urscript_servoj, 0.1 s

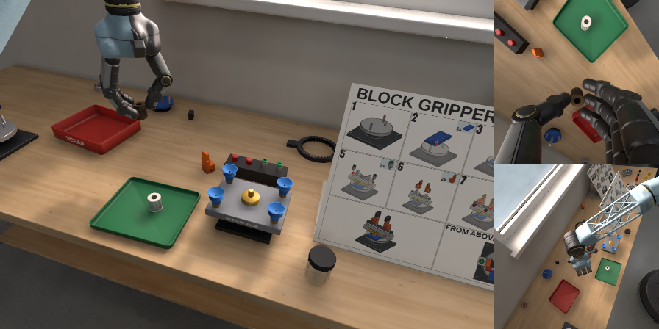R joints 4 49 43 78 -34 66 -89, 795 281 165, -1 0 -100, -67 75 0, 21, tips 0 -22 175, 30 18 177, 0 22 179, -30 18 177. Torso joints 505. Camera 283 -93 473, 77 19 -61, 29 -96 6
servoj([0.0643, 0.8606, 0.7449, 1.3570, -0.5952, 1.1582, -1.5527])
rq_move(220)
set_thumb([0.000, -0.022, 0.175])
set_index([0.030, 0.018, 0.177])
set_middle([0.000, 0.022, 0.179])
set_ring([-0.030, 0.018, 0.177])
set_torso([0.505])

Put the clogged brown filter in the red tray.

servoj([-0.0664, 0.9427, 0.7210, 1.1752, -0.6053, 1.2276, -1.5282])
rq_move(244)
set_thumb([0.000, -0.018, 0.174])
set_middle([0.000, 0.017, 0.177])
